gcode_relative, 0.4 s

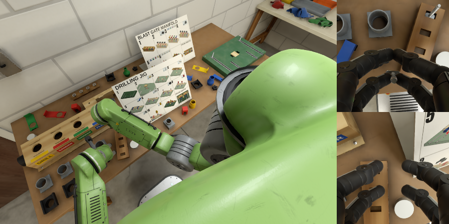R 500 -62 125, 29 -13 -95, -38 -93 1, 22, tips 19 -19 147, 18 19 147, -18 19 147, -18 -19 147. L 406 79 133, 44 -5 -90, -10 -99 1, 0, tips 18 6 146, 18 -6 146, -18 -8 147, -18 10 147. Base. Camera 85 -41 813, 40 -31 -86, -61 -79 0

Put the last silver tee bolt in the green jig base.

T1 G91 G1 X23.7 Y28.7 Z-25.0 A-2.2 B-5.0 C0.0 S21.3
T2 G91 G1 X1.9 Y91.4 Z3.7 A0.1 B0.1 C26.7 S0.0
